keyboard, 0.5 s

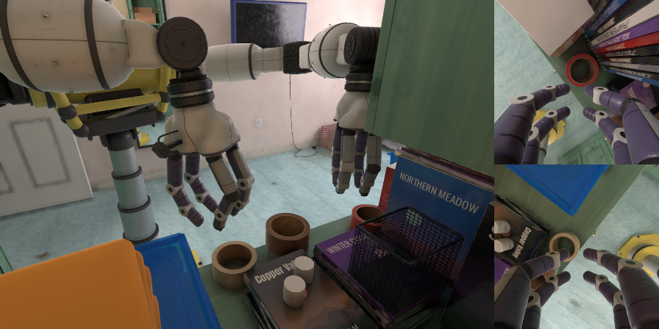R -79 343 499, 11 99 -6, -88 13 47, 30, tips 30 -28 235, 29 28 235, -29 28 235, -29 -27 235. L 268 356 638, -3 99 -14, -16 -14 -98, 30, tips 30 28 235, 29 -28 234, -29 -28 234, -29 28 234. Camera 482, -1 42 91, 100 2 0

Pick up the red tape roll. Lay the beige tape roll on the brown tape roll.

R> d11 f34 w7 q2 L> d20 f26 w8 q1
